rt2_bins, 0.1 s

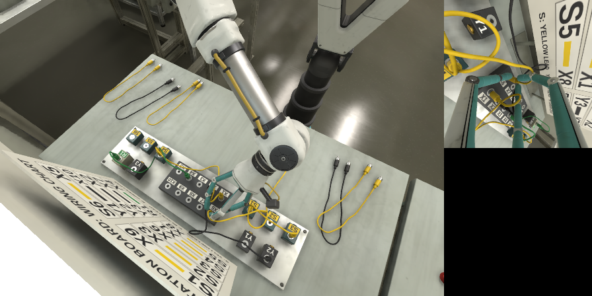R 687 -132 82, 59 -37 -72, 28 -74 61, 18, tips 0 -22 199, 7 0 197, -14 8 201. Base. Camera 772 -46 688, -40 -22 -89, -45 89 -2

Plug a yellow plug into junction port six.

0 128 128 128 128 128 128 226 128 128 128 129 129 128 128 128 128 128 128 128
